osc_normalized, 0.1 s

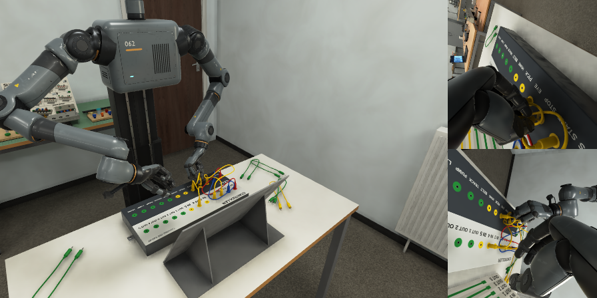R 405 -108 202, 48 56 -67, -76 65 0, 24, tips 17 27 123, 25 67 125, 6 67 125, -13 40 67. L 280 102 92, 49 7 -87, 4 99 10, 3, tips 18 -35 123, 24 -53 124, 6 -56 125, -13 -42 58. Base. Camera 1104 -448 763, -68 57 -46, 63 77 2

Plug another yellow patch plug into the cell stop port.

[0.000, 0.000, 0.000, 0.000, 0.000, 0.000, 0.51, 0.000, 0.000, 0.000, 0.000, 0.000, 0.000, 0.000, 0.000, 0.000, 0.000, 0.000, 0.000, 0.002, -0.003, -0.002, -0.010, 0.010, 0.006, 1.00, 0.000, 0.000, 0.000, 0.000, 0.000, 0.000, 0.000, 0.000, 0.000, 0.000, 0.000, 0.000, 0.000, 0.000, 0.000]
